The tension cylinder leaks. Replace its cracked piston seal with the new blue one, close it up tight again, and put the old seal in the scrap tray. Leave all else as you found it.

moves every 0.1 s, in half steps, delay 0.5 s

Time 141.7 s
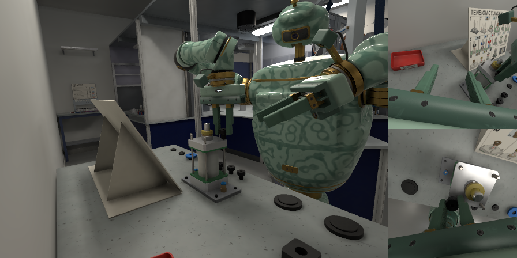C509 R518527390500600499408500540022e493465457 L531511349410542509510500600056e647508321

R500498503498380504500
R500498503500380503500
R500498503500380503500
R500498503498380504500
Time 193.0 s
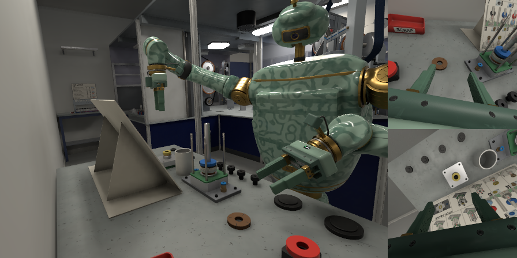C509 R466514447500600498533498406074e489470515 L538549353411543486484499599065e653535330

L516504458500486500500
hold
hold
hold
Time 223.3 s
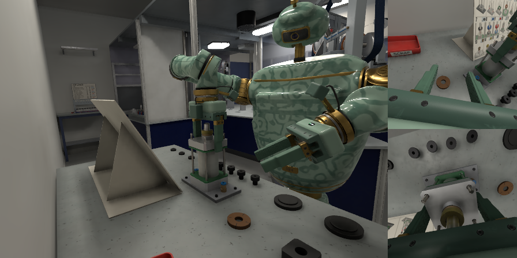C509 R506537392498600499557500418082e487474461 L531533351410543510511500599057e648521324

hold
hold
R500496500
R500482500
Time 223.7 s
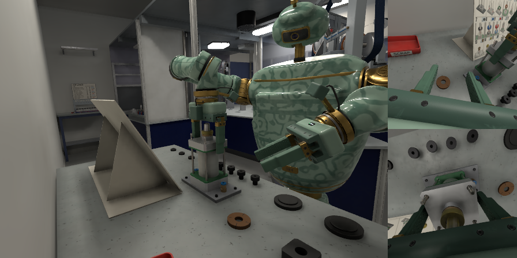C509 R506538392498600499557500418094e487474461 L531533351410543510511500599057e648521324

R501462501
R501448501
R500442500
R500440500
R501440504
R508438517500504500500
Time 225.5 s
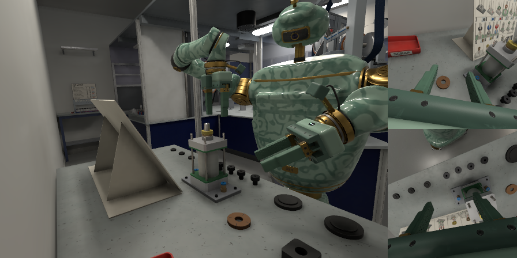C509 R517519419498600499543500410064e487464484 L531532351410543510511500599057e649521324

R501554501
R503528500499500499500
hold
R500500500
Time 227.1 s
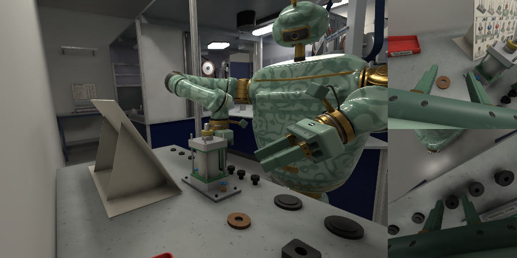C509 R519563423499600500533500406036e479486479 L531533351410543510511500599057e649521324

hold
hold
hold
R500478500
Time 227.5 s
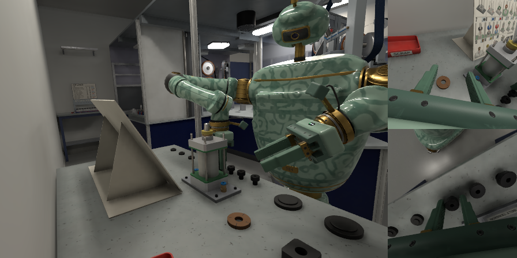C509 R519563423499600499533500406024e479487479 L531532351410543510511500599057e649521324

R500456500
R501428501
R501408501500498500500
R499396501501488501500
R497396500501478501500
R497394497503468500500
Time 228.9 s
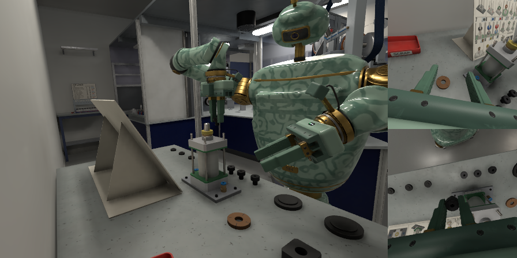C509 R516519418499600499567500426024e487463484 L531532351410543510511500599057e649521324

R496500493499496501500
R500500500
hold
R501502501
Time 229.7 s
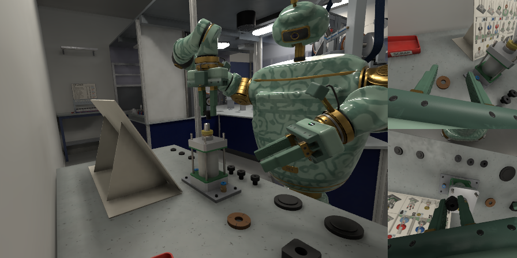C509 R509515403499600499584501446022e490461473 L530532351410543510511500599057e649521324

R503528500
R501522501
R501518501
R501516501
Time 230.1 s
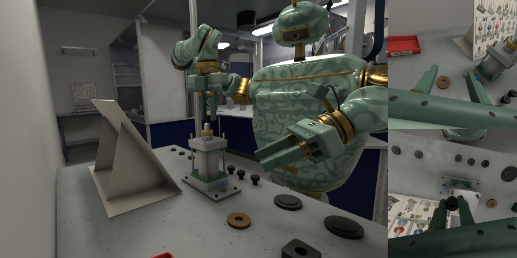C509 R509520403499600500584501446022e489463472 L531533351410543510511500599057e649521324

R501510501
hold
R501502501
hold
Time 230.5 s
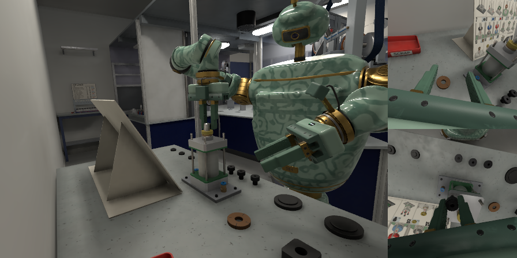C509 R509526403499600500584501446022e487467471 L531532351410543510511500599057e649521324

R501502501500508500500
R501502501499548499500e500500503
R501502501499590499500
R501502501499614499500
R501502501499620499500
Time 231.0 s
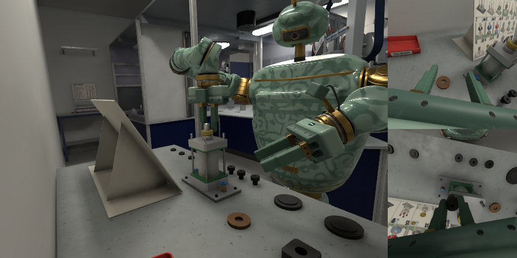C509 R509527403498600499584501446022e487467471 L531532351410543510511500599057e649521324

R501502501499620499500
R501502501497622497500
R503502500497622497500
R503502500497620497500
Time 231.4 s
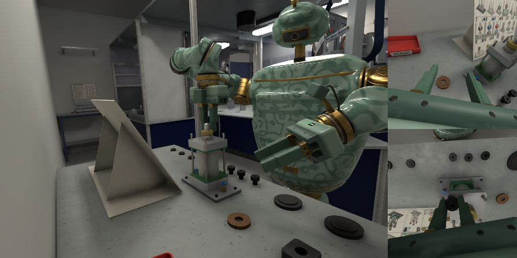C509 R509527403498600499554500416022e487467471 L531533351410543510511500599057e648521324

R503502500499620499500
R501502501499620499500
R500502500497620500500
R500502500497622500500
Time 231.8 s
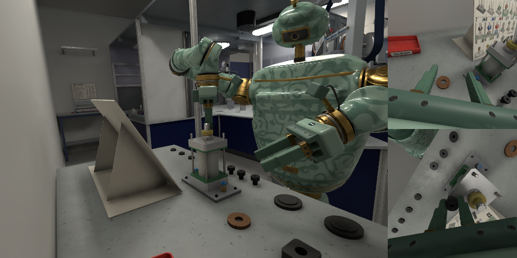C509 R509527403499600500471499404022e486469471 L531532351410543510511500599057e649521324

R500502500499622499500
R500502500499622499500
R500502500499620499500
R500502500499620499500
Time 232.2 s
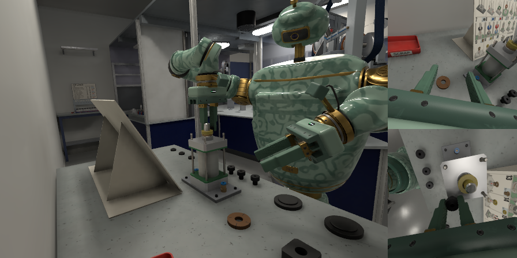C509 R509527403499600500409499459022e485471471 L531532351410543510511500599057e649521324

R500502500499622499500
R500502500499622499500
R500502500497620500500
R500502500497620500500
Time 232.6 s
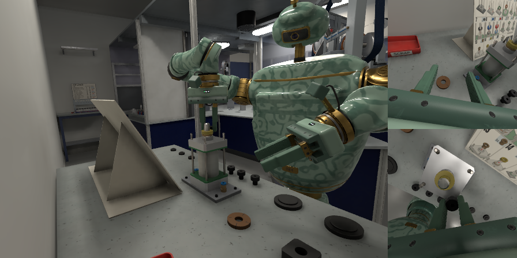C509 R509527403499600500409499542022e484474471 L531532351410543510511500599057e649521324

R500502500499620499500
R500502500499622499500e494516503
R500502500497622497500
R501502501497622497500
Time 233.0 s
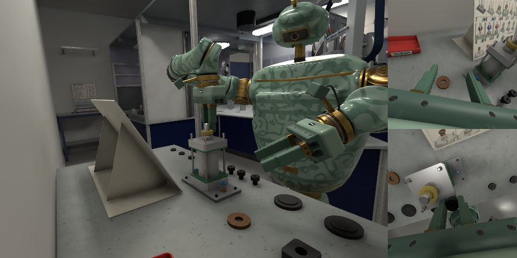C509 R509527403499600500473500596022e483477470 L531532351410543510511500599057e649521324

R501502501499620499500
R501500501499612499500
R501500501499572499500
R501502501500528500510
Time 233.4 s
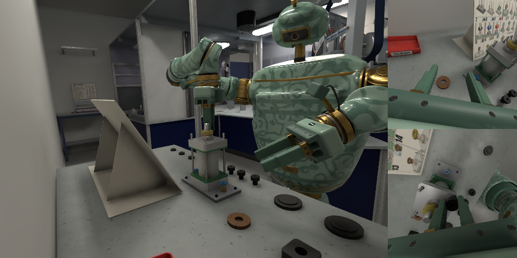C509 R509527403498600500546501589022e483479469 L531532351410543510511500599057e649521324

R501502501500506500509
hold
hold
R501498501500492500500
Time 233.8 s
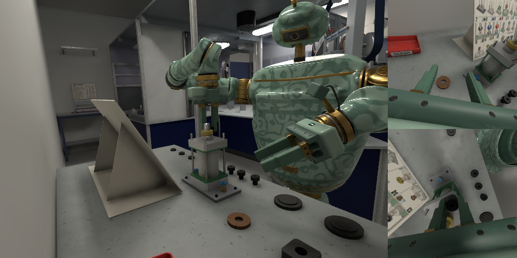C509 R509527403499600499597501524022e482483469 L531533350410543510511500599057e649521324

R501498501500450500500
R500498500500404500500
R500498500500382500500
R501498501500378500500
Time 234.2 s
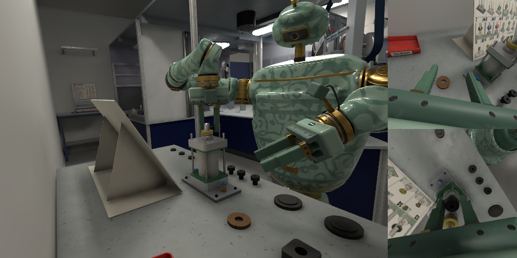C509 R509528403499600500599501512031e482484469 L531532351410543510511500599057e649521324

R501498501500374503500
R500500500500376503500
R500500500501374501500
R500498500500374500500
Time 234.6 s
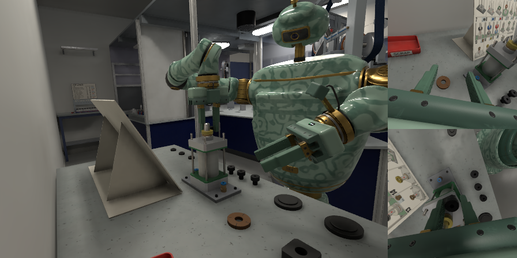C509 R509528403499600500584501554031e482481469 L531532351410543510511500599057e649521324

R501498501500376500500
R500500503500378500500
R500498500499376501500
R500498500500374503500
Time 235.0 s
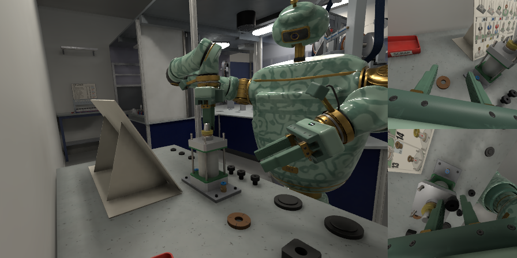C509 R509528403499600499521501598031e483478470 L531532351410543510511500599057e649521324

R501500501500376503500
R501500501501376501500
R501498501500376500500
R500498500500376500500
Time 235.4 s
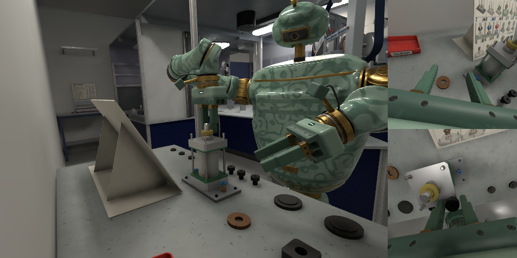C509 R509528403499600500429500570031e484474471 L531532351410543510511500599057e649521324

R500498500501376501500
R500500500501374501500
R501500501501378501500
R501498501500378500500
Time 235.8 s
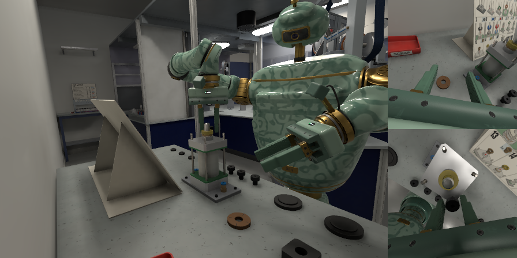C509 R509528403499600499401499487031e485472471 L531532351410543510511500599057e649521324

R501498501500376500500
R500498500501374501500
R501500501501374501500
R501500501501380501500
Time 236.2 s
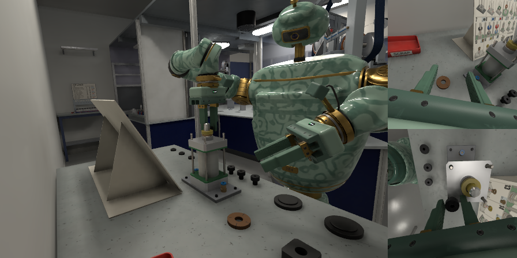C509 R509528403499600499448499415031e486470471 L531532351410543510511500599057e649521324

R501498501500400500500
R500498500500424500469
R500500500500458500500
hold
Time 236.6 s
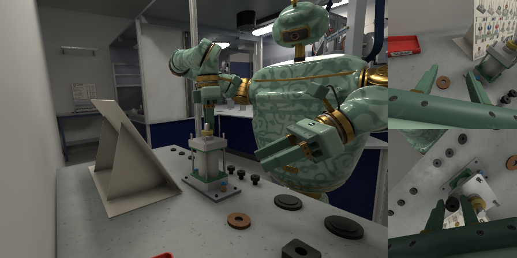C509 R509528403499600499534500406031e487468471 L531532351410543510511500599057e649521324

R501500501
hold
hold
R501500501500548500500
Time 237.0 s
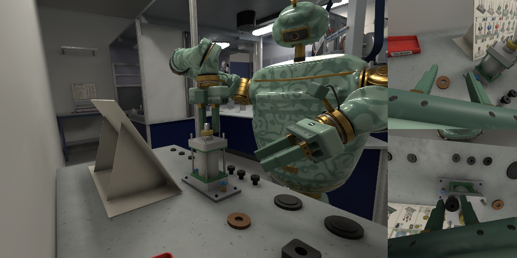C509 R509527403499600499582500443031e487467472 L531532351410543510511500599057e649521324

R501500501500596500500
R501500501500618500500
R501500501499620499500e500502497
R501500501499620499500
R501500501499622499500
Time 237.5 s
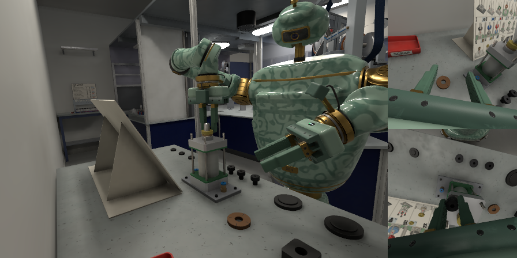C509 R509527403499600499584500446022e487468472 L531532351410543510511500599057e649521324

R501500501499620499500
R501500501499618499500
R501500501499618499500
R501500501497622500500
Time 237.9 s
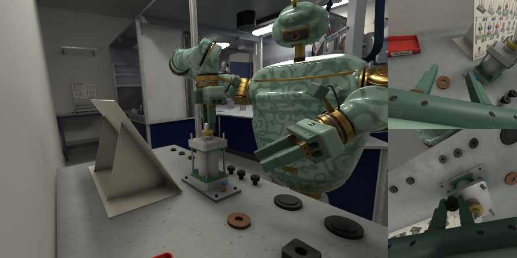C509 R509528403499600499516500401022e486468471 L531532351410543510511500599057e649521324

R501500501497620500500
R500500500497620500500
R500500500497620500500
R500500500497620500500
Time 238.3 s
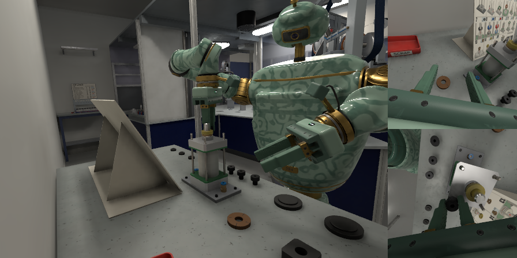C509 R509528403499600500435499424022e486470471 L531533351410543510511500599057e649521324

R500500500499620499500
R500500500499622499500
R500500500499620499500
R500500500499620499500
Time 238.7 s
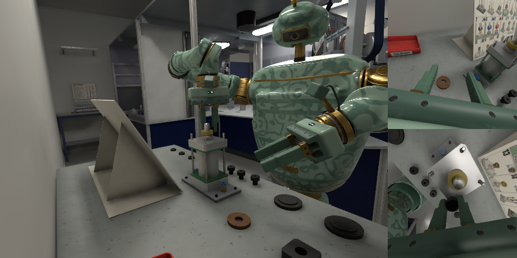C509 R509528403499600500400499500022e485472471 L531532351410543510511500599057e649521324

R500500500499620499500
R500500500499622499500
R500500500499620499500
R500500500497620500500
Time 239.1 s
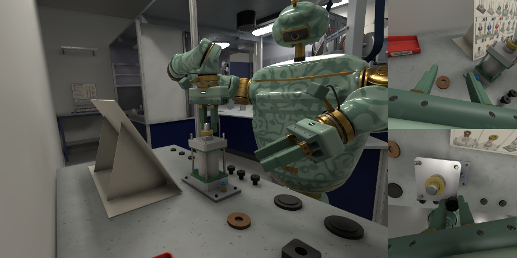C509 R509528403499600500435499576022e484475470 L531532351410543510511500599057e649521324

R501500501497622500500
R501500501497620500500
R501500501497620500500
R501500501497612500500e496516501
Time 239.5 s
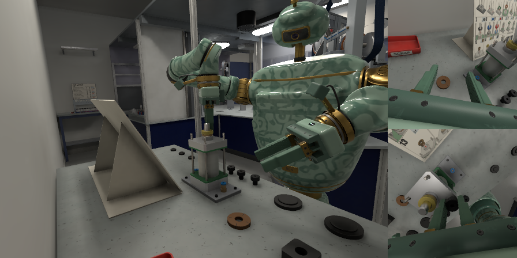C509 R509528403499600500505500600022e483477470 L531532351410543510511500599057e649521324

R501500501499572499500
R501500501499528499510
R501498501499504499509
R500498500499490499500
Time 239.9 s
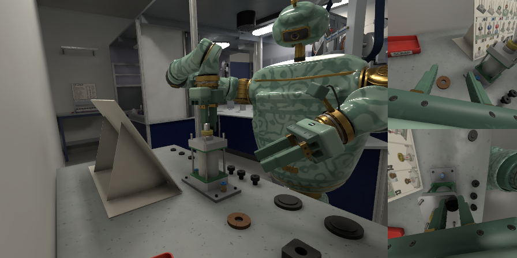C509 R509528403498600500585501552022e482482469 L531533350410543510511500599057e649521324

R500500500500450500500
R501500501500404503500
R501498501500380503500
R501498501500378500500
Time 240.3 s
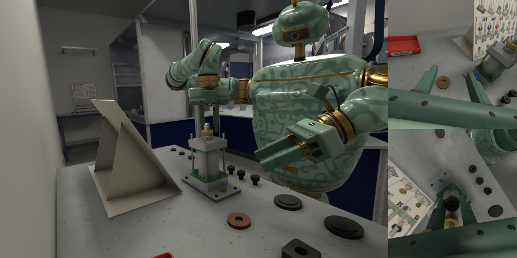C509 R509528403499600500599501511032e482483469 L531532351410543510511500599057e649521324

R500498500500376500500
R500500500501376501500
R501498501500374503500
R501498501500374503500
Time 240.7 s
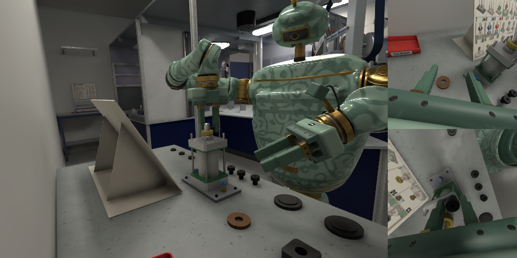C509 R509528403499600499584502554031e482481470 L530533351410543510511500599057e649521324

R500498500500376500500
R500500500501376501500
R500498500500376500500
R501498501500376500500
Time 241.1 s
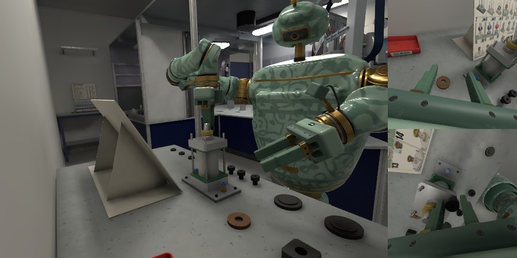C509 R509528403499600499521501598031e483478470 L530532351410543510511500599057e649521324

R501498501499376501500
R501500501500376503500
R500500500501374501500
R500500500501376501500
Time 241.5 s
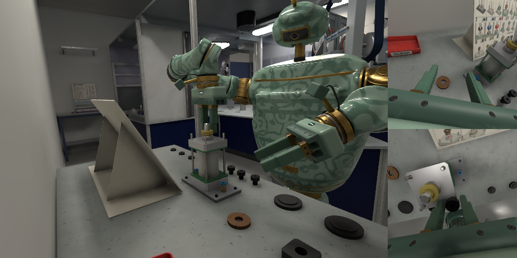C509 R509528403499600500428499570031e484474471 L530533351410543510511500599057e649521324

R501498501500374500500
R501498501500376500500
R501498501501376501500
R500500500501376501500
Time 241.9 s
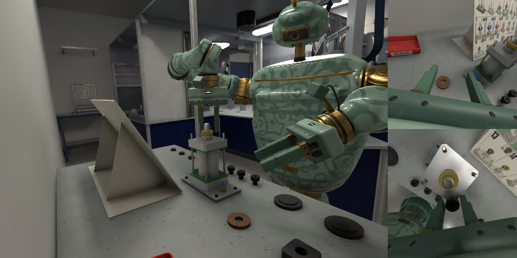C509 R509528403499600499401498488031e485472471 L531532351410543510511500599057e649521324

R500498500501376501500
R501500501500376500500
R501500501500376500500
R501498501501380501500
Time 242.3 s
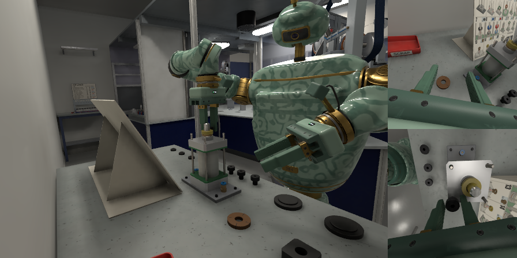C509 R509528403499600499448499415031e486470471 L531532351410543510511500599057e649521324

R500498500501400501500
R500498500500424500469
R501500501500458500500
hold
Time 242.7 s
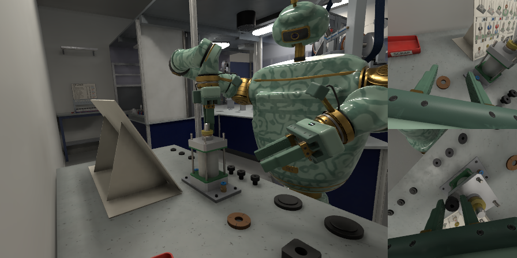C509 R509528403499600499524500403031e486468471 L531532351410543510511500599057e649521324

R501500501
hold
hold
R501500501500548500500
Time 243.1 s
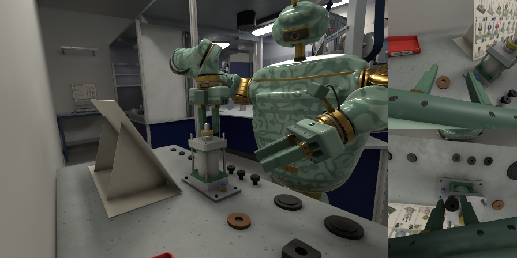C509 R509528403499600499582500443031e487467471 L531532351410543510511500599057e649521324

R501500501500596500500
R501500501500618500500
R501500501499620499500e500502497
R501500501499620499500
R501500501499620499500
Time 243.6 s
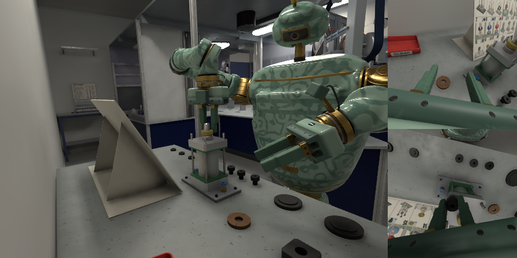C509 R509528403499600499586500448022e487467472 L531532351410543510511500599057e649521324

R501500501499620499500
R501500501499618499500
R503500500496620498500
R503500500497620500500
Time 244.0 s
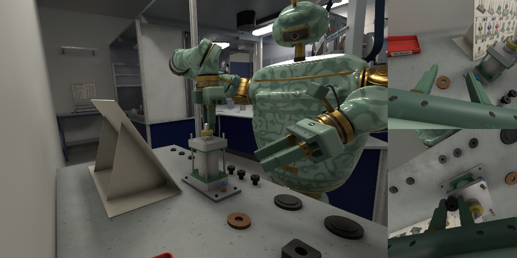C509 R509528403499600500516500401022e487468471 L531532351410543510511500599057e649521324

R501500501497620500500
R500500500499620499500
R500500500499620499500
R500500500497620500500
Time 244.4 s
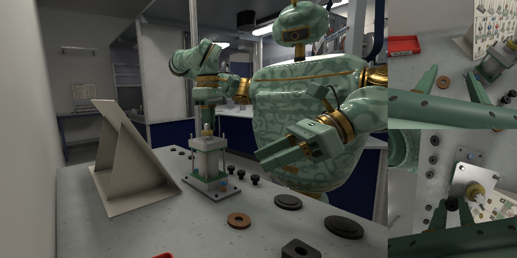C509 R509528403499600500435499424022e486470471 L531533351410543510511500599057e649521324

R500500500497620500500
R500500500499622499500
R500500500499622499500
R500500500499622499500
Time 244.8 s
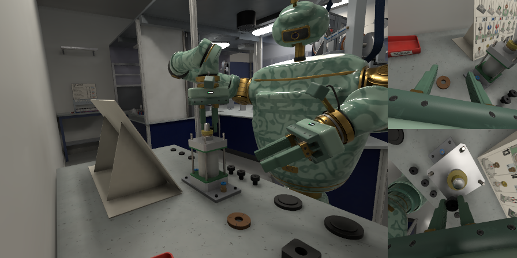C509 R509528403499600500400499499022e485472471 L531532351410543510511500599057e649521324

R500500500499620499500
R500500500499620499500
R500500500497620500500
R500500500497620500500
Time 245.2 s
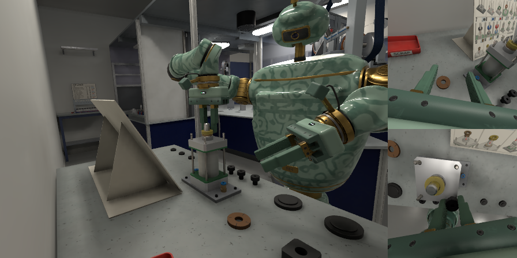C509 R509528403499600500427499568022e484474471 L531532351410543510511500599057e649521324

R500500500496620498500e496514501
R500500500496620498500
R501500501499622499500
R501498501499614499500
